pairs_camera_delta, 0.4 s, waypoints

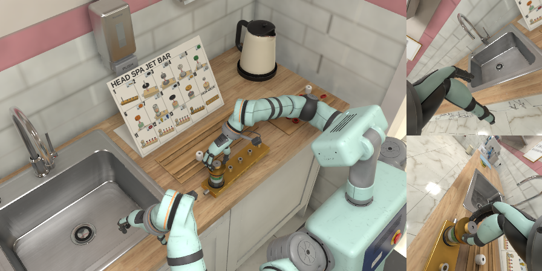R 47 91 1273, 2 68 73, -91 32 -27, 32, tips 13 17 104, 20 61 105, 5 62 105. L -139 234 940, 0 68 73, 93 28 -26, 81, tips 13 10 103, 18 -89 104, 3 -90 105. Base. Camera 1118, -1 -68 -73

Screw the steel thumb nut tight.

R: position x=-1 y=+0 z=+0 rotation rx=-1.0 ry=-34.6 rz=-37.3 grip=+1 thumb thumb_x=-1 thumb_y=-1 thumb_z=+0 index index_x=-1 index_y=+1 index_z=+0 middle middle_x=+0 middle_y=+0 middle_z=+0 | L: position x=+0 y=+1 z=+0 | base forward=+0 left=+0 turn_left=+0.0
